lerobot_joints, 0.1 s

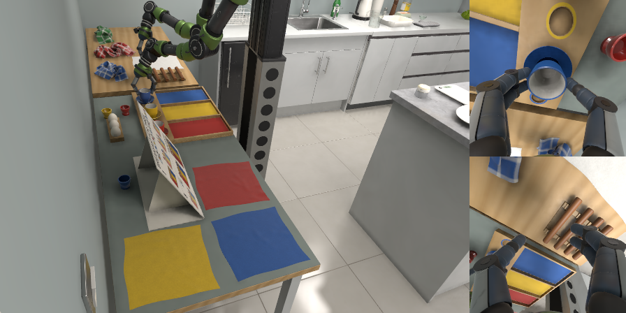R joints 48 4 100 41 -103 97, 402 -475 978, -1 0 -100, -71 -70 0, 70, tips 0 -44 146, 12 43 147, -12 43 147. L joints -56 25 54 -40 -69 -97, 444 -199 880, 0 -1 -100, 97 26 0, 52, tips 0 35 145, 12 -34 146, -12 -35 147. Torso joints 784. Base. Camera 504 1455 1685, -27 -76 -60, -96 28 8
{"right_j1.pos": 48.2, "right_j2.pos": 4.3, "right_j3.pos": 99.9, "right_j4.pos": 41.1, "right_j5.pos": -102.9, "right_j6.pos": 97.2, "right_grip.pos": 56, "right_thumb_x.pos": 0.0, "right_thumb_y.pos": -44.1, "right_thumb_z.pos": 145.6, "right_index_x.pos": 11.5, "right_index_y.pos": 43.2, "right_index_z.pos": 146.7, "right_middle_x.pos": -11.5, "right_middle_y.pos": 43.2, "right_middle_z.pos": 146.6, "left_j1.pos": -56.0, "left_j2.pos": 25.2, "left_j3.pos": 54.3, "left_j4.pos": -40.4, "left_j5.pos": -69.4, "left_j6.pos": -97.5, "left_grip.pos": 41, "left_thumb_x.pos": 0.0, "left_thumb_y.pos": 35.0, "left_thumb_z.pos": 145.5, "left_index_x.pos": 11.5, "left_index_y.pos": -33.5, "left_index_z.pos": 146.5, "left_middle_x.pos": -11.5, "left_middle_y.pos": -34.7, "left_middle_z.pos": 146.5, "t1.pos": 784.2, "forward.pos": 0.0, "left.pos": 0.0, "turn_left.pos": 0.0}

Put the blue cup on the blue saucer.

{"right_j1.pos": 48.2, "right_j2.pos": 4.3, "right_j3.pos": 99.9, "right_j4.pos": 41.1, "right_j5.pos": -102.9, "right_j6.pos": 97.2, "right_grip.pos": 55, "right_thumb_x.pos": 0.0, "right_thumb_y.pos": -44.0, "right_thumb_z.pos": 145.6, "right_index_x.pos": 11.5, "right_index_y.pos": 42.7, "right_index_z.pos": 146.7, "right_middle_x.pos": -11.5, "right_middle_y.pos": 43.1, "right_middle_z.pos": 146.6, "left_j1.pos": -56.0, "left_j2.pos": 25.2, "left_j3.pos": 54.3, "left_j4.pos": -40.4, "left_j5.pos": -69.4, "left_j6.pos": -97.4, "left_grip.pos": 45, "left_thumb_x.pos": 0.0, "left_thumb_y.pos": 37.8, "left_thumb_z.pos": 145.4, "left_index_x.pos": 11.5, "left_index_y.pos": -37.2, "left_index_z.pos": 146.5, "left_middle_x.pos": -11.5, "left_middle_y.pos": -38.0, "left_middle_z.pos": 146.6, "t1.pos": 784.2, "forward.pos": 0.1, "left.pos": 0.0, "turn_left.pos": 0.0}
